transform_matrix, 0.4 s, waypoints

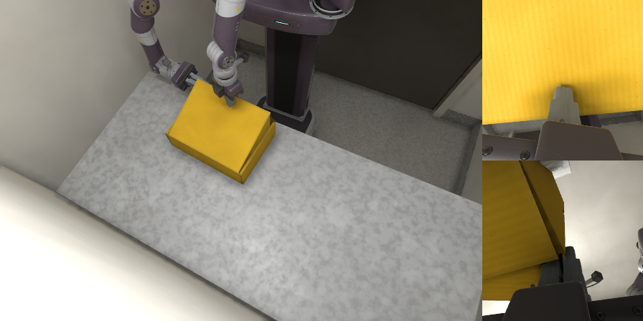R 334 -152 116, 10 99 0, -99 10 13, 8. L 390 -7 175, 0 0 -100, -39 -92 0, 0. Base. Camera 884 362 1047, -33 -25 -91, -45 89 -8
right matrix: -0.130 -0.986 0.104 0.334 0.012 0.103 0.995 -0.152 -0.991 0.131 -0.001 0.116; gripper: 0.008
left matrix: 0.920 -0.392 0.002 0.390 -0.392 -0.920 0.001 -0.007 0.001 -0.002 -1.000 0.175; gripper: 0.000
base: 0.000 0.000 0.000

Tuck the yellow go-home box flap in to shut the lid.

right matrix: -0.131 -0.986 0.103 0.331 0.012 0.102 0.995 -0.170 -0.991 0.131 -0.001 0.117; gripper: 0.009
left matrix: 0.917 -0.398 0.010 0.390 -0.398 -0.917 -0.001 -0.007 0.009 -0.003 -1.000 0.175; gripper: 0.001
